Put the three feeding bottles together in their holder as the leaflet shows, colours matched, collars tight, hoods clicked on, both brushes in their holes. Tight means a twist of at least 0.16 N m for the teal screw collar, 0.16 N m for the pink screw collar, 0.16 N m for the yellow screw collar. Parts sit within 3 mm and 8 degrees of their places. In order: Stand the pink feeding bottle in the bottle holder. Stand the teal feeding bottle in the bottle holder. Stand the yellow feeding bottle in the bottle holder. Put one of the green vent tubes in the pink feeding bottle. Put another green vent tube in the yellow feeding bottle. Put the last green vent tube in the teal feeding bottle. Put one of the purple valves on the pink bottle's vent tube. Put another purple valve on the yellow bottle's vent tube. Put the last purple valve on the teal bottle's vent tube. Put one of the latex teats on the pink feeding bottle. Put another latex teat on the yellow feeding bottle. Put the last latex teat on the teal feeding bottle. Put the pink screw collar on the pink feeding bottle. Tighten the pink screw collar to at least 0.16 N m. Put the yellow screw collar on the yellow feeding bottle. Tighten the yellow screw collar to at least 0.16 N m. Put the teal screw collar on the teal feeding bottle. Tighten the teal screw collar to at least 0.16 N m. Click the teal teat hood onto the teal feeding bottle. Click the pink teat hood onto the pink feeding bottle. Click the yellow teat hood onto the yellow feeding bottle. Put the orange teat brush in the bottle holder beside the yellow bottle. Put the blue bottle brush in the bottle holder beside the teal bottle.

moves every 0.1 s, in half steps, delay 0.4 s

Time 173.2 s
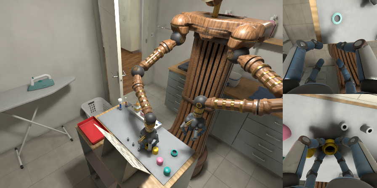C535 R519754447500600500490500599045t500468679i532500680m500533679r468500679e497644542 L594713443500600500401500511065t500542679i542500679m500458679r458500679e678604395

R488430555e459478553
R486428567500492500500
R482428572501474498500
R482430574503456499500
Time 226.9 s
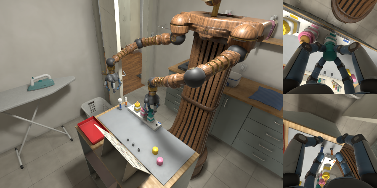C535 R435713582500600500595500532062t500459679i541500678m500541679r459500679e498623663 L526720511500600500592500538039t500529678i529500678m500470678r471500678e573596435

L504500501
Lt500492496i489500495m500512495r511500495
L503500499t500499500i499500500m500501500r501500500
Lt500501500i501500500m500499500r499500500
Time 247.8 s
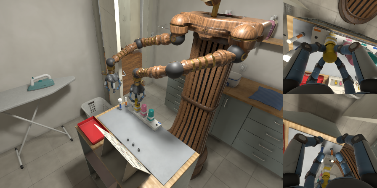C535 R435713582500600500595500532062t500459679i541500678m500541679r459500679e498623664 L495719545500600500597500525040t500530678i530500678m500470678r469501677e555604472

L507504498
L504506499
L503508499
L503508499
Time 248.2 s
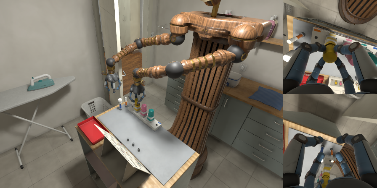C535 R435713582500600500595500532062t500459679i541500678m500541679r459500679e498623664 L495719545500600500597500525040t500530678i530500678m500470678r469501677e555604472

L504508499
L504508499
L504510499
L503510499
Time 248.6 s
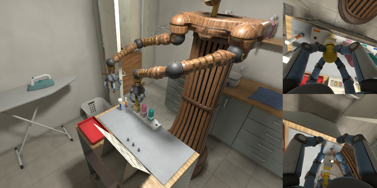C535 R435713582500600500595500532062t500459679i541500678m500541679r459500679e498623664 L495721545500600500597500525040t500530678i530500678m500470678r469501677e555605472

L503498499
hold
hold
hold
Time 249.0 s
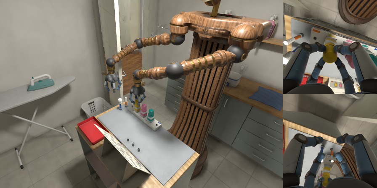C535 R435713582500600500595500532062t500459679i541500678m500541679r459500679e498623664 L495722545500600500597500526040t500529678i530500678m500470678r469501677e555606472

hold
hold
Rt500501500m500499500r502500500 Lt500487493i483499492m500518491r517501492
Rt500507500i494500500m500494500r507500500 Lt500494498i492499497m500508497r508500497
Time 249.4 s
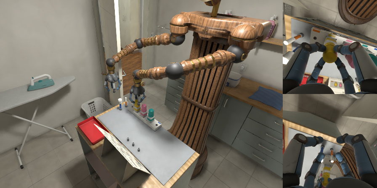C535 R435713582500600500595500532062t500459679i541500678m500541679r459500679e498623663 L495722545500600500597500526040t500530678i529500678m500469678r469501678e555606472

Rt500511500i489500500m500489500r511500500 Lt500501500i501500500m500500501r500500501
Rt500504499i495500499m500495499r506500498 Lt500501500m500499500r499500500
Rt500501500i499500500m500499500r502500500 Lt500502500i501500500m500499500r498500500
Rt500503500i497500500m500497500r503500500 Li502500499m500498499r498500499
Rt500505498i494500498m500494498r506500498 Lt500503500i503500500m500497500r497500500
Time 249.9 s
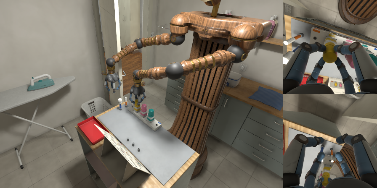C535 R435713582500600500595500532056t500463679i538500679m500538679r463500679e498623664 L495722545500600500597500526041t500530678i530500678m500469678r469501678e555606472

Rt500501500i500500501m499500500r501500500 Li503500500m500497500r497500500
Rt500499500i501500500m499500500r500499500 Lm500498500r499500500
Rt500505499i494500498m500493498r507500498 Lt500502500i502500500r499500500
Rt500501501i498500501m500498501r500500501 Lt500502500i502500500m500499500
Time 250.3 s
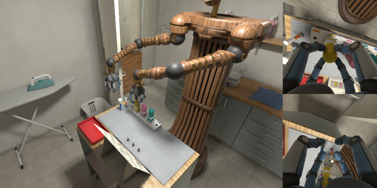C535 R435713582500600500595500532045t500468679i533500679m500533679r468500679e498623664 L495722545500600500597500526046t500533678i532500678m500467678r467501678e555606472

Rt500503499i495500498m500496498r505500498 Li502500501m500498501r499499501
Rt500498502i502500502m500503502r496500502 Lr499499501
Rt500499501i501500501m500502501
Lr499500500
Rr499500500 L504478499500490500500
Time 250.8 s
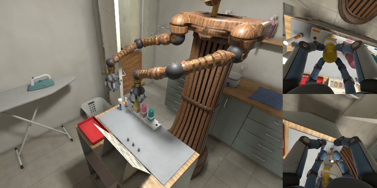C535 R435713582500600500595500532036t500472678i528500677m500527677r473500677e498623664 L495722545500600500597500525053t500536678i536500679m500464679r464500678e555606472

L505448498500476500500
R517502495500482500500 L510434474500468500500
R536508488500456500500 L519438443500466500500
R554514479500442500500 L524456417500466500500
R565516475500440500500 L527478403500468500500
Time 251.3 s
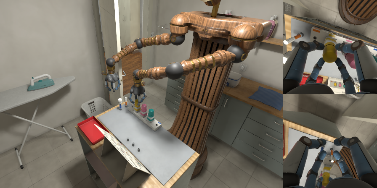C535 R435713582500600500595500532039t500471679i530500679m500529679r470500679e498623664 L496721545500600500596500529054t500537678i537500679m500463679r463500679e555605472

R571516475500440500500 L527492397501468498500
R572512477500440500500 L526496399501468498500
R570514478500440500500e500498500 L527498401500468500500
R570520478500440500500 L529500402500466500500
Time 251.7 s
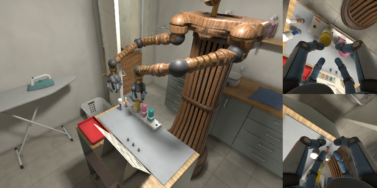C535 R441715580500600500582500557039t500471679i530500679m500529679r471500679e499622664 L498708534499600500586501552054t500537678i537500679m500463679r463500679e559595459

R561522479500440500500 L527502401499466497500
R547520483500440500500 L526500399498468499500
R528512489499458497500 L524498398500468500500
R512502496 L528500400500468500500
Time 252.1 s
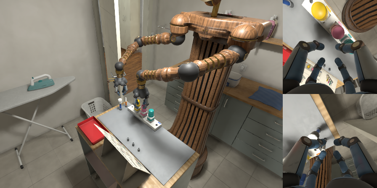C535 R456719574500600500547500588039t500471679i530500679m500529679r471500679e499620666 L504707511499600500570500571054t500537678i537500679m500463679r463500679e568592442

L531504398500468500500
L530506400500468500500
R504498501500500500500 L527506401500468500500
L527506403498468499500
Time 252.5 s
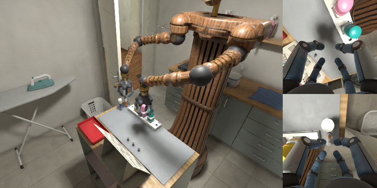C535 R466724571500600500506500600039t500471679i530500679m500529679r471500679e497618664 L510708486500600500546500589054t500537678i537500679m500463679r463500679e583589424

L527508403498466499500
L527508403500466500500
L527510401500468500500
R503498499 L527510401500468500500
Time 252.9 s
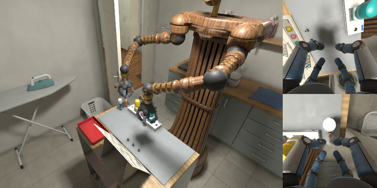C535 R467724571500600500506500600039t500471679i530500679m500529679r471500679e497618664 L516709464499600500523500597054t500537678i537500679m500463679r463500679e595589414

L523508413500468500500
L519506430500468500500
L513504458498478499500
L507500486498490499500
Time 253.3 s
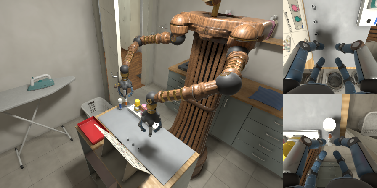C535 R467724571500600500506500600039t500471679i530500679m500529679r471500679e497618664 L521712442500600500497500600054t500537678i537500679m500463679r463500679e607589406

hold
hold
R503518499
R501536498499500502500
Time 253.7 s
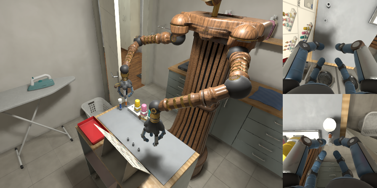C535 R467724570500600500506500600039t500471679i530500679m500529679r471500679e497618664 L524713429500600500478500598054t500537678i537500679m500463679r463500679e611590404

R503540499e502532488 L503500499
R503530499
R504516501
R504502501
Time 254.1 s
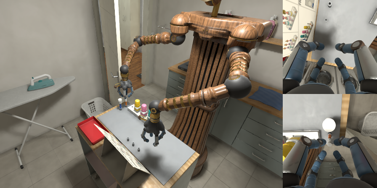C535 R466727571500600500506500600039t500471679i530500679m500529679r471500679e497620663 L524713429500600500477500597054t500537678i537500679m500463679r463500679e611590404

hold
R503498499
Rt500504500i497500500m500498501r502500501
Rt500506500i495500500m500496501r504500501
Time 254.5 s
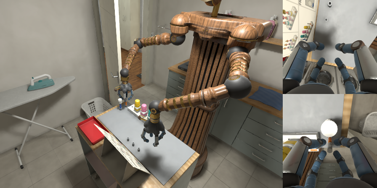C535 R466733571500600500506500600039t500471679i530500679m500529679r471500679e498623663 L524713429500600500477500597054t500537678i537500679m500463679r463500679e611590404

Rt500506500i495500500m500495500r505500500
Rt500506499i494500499m500494499r506500499
Rt500506499i494500499m500494499r506500499
Rt500505500i495500500m500494500r505500500
Rt500504500i496500500m500495500r505500500
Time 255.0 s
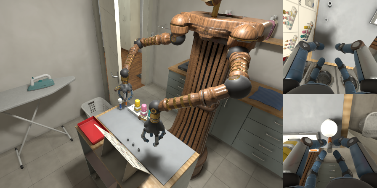C535 R466733570500600499506501600035t500474679i528500679m500528680r472500679e498623663 L524713429500600500477500597054t500537678i537500679m500463679r463500679e611590404

Rt500504500i496500500m500495500r505500500
Rt500505500i495500500m500494500r505500500
Rt500505500i495500500m500495500r505500500
R504494501t500499500i495500500m500499500r505500500
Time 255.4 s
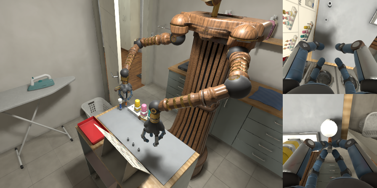C535 R466733570500600499506501600021t500481679i521500679m500522679r478500679e498623663 L524713429500600500477500597054t500537678i537500679m500463679r463500679e611590404

R503474499i497500500m500500499r501500500
R506454496502500501500t500505497i495500497m500492496r506500496
R527446484t500509496i491500494m500488494r510500494
R550450467t500511495i488500492m500485492r514500492
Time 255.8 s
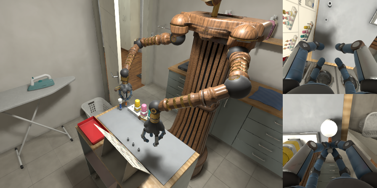C535 R466733570500600499506501600012t500485680i517500679m500517680r483500679e498623663 L524713429500600500477500597054t500537678i537500679m500463679r463500679e611590404

R562458459t500509496r513500493e485502482
R564468457e485510477
R552488463e485516476
R534506476i489500494
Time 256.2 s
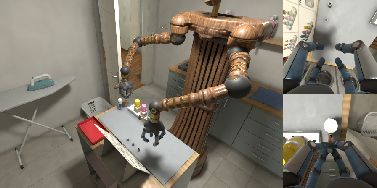C535 R470723568499600500506500600011t500486679i515500679m500516679r484500679e496618663 L524713429501600500477500597054t500537678i537500679m500463679r463500679e611590404

R519512490
R507510498
R502506501
hold
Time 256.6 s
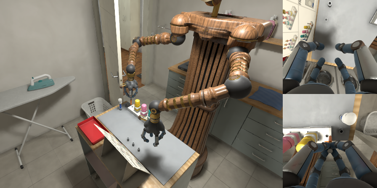C535 R481718560499600500506500600010t500486679i515500678m500516679r485500679e494620660 L524713429500600500477500597054t500537678i537500679m500463679r463500679e611590404

R504498499
hold
hold
R505498498
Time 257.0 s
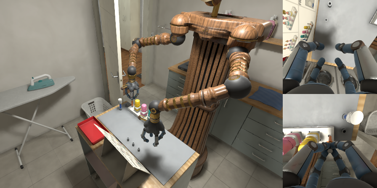C535 R482721559500600500506500600010t500486679i515500679m500516679r485500679e494622659 L524713429501600500477500597054t500537678i537500679m500463679r463500679e611590404

R506500494
R506504496
R503508499
R502508501t500509495
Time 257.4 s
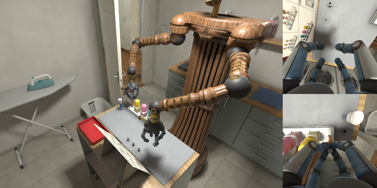C535 R483721559500600500506500600010t500486679i515500679m500516679r485500679e494622659 L524713429500600500477500597054t500537678i537500679m500463679r463500679e611590404

R502508501
R502508501
R503510499
R503510499
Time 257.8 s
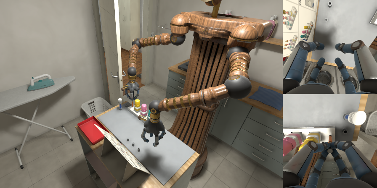C535 R483723558500600500506500600010t500486679i515500679m500516679r485500679e494623658 L524713429500600500477500597054t500537678i537500679m500463679r463500679e611590404

R503508499i490500495r512501494
R504508499
R504508499
R504508499
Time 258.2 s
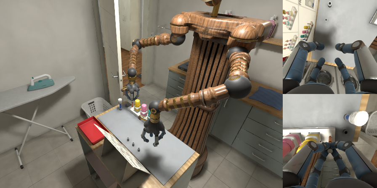C535 R483725558500600500506500600010t500487679i515500678m500516679r485500679e494624657 L524713429500600500477500597054t500537678i537500679m500463679r463500679e611590404

R503508499
R502510501
R502510501
R502508501
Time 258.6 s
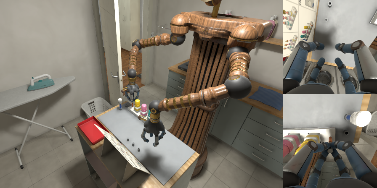C535 R483727558500600500506500600010t500487679i515500679m500516679r485500679e494625657 L524713429500600500477500597054t500537678i537500679m500463679r463500679e611590404

R502508501
R504498499
hold
hold
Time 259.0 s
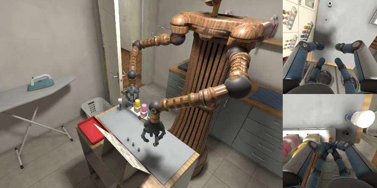C535 R483730558500600500506500600010t500487679i515500679m500516679r485500679e494627656 L524713429500600500477500597054t500537678i537500679m500463679r463500679e611590404

R502498501
hold
hold
Rt500506497i494500497m500490495r507500496
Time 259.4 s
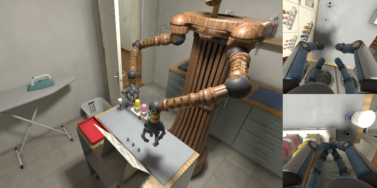C535 R483730558500600500506500600010t500487679i515500679m500516679r485500679e494627656 L524713429500600500477500597054t500537678i537500679m500463679r463500679e611590404

Rt500502499i499500499m500498499r502500499
Rt500499500i501500500m500501500r499500500
Rt500498500i501500500m500501500r499500500
Rt500498500i502500500m500502500r498500500
Rt500498500i502500500m500502500r498500500
Rt500493499i507500499m500507499r493500499
Rt500488500i511500500m500511500r489500500
Rt500484500i516500500m500515500r485500500
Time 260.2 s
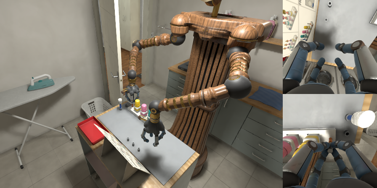C535 R483729558500600500506500600014t500485679i517500679m500518680r483500680e494626656 L524713429500600500477500597054t500537678i537500679m500463679r463500679e611590404

Rt500485500i514500500m500514500r485500500
Rt500491500m500509500
hold
hold
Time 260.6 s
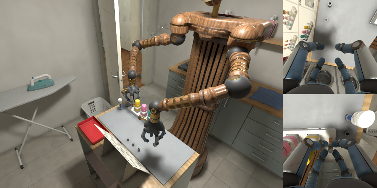C535 R483730558500600500506500600031t500475679i525500678m500526679r476500679e494626656 L524713429500600500477500597054t500537678i537500679m500463679r463500679e611590404

hold
hold
hold
R502488501
R500462500
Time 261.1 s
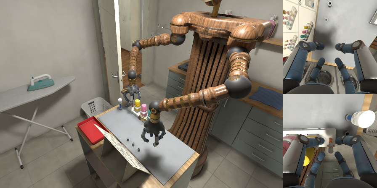C535 R483730558500600500506500600054t500464679i536500678m500537679r463500679e494626656 L524713429500600500477500597054t500537678i537500679m500463679r463500679e611590404

R485444501
R451450501
R416466502
R401482502e482486481
